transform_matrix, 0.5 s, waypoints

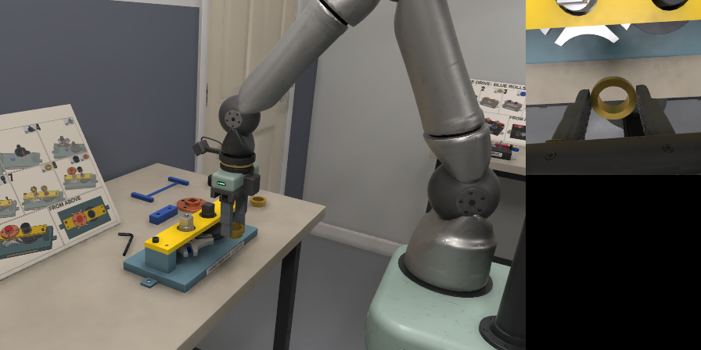R 438 88 955, 0 0 -100, 1 -100 0, 45. Camera 52 833 1360, 38 -86 -33, -90 -43 8
matrix: 1.000 0.005 -0.002 0.438 0.005 -1.000 -0.003 0.088 -0.002 0.003 -1.000 0.955; gripper: 0.045

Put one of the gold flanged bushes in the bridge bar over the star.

matrix: 1.000 0.005 -0.003 0.497 0.005 -1.000 -0.003 0.102 -0.003 0.003 -1.000 1.002; gripper: 0.039
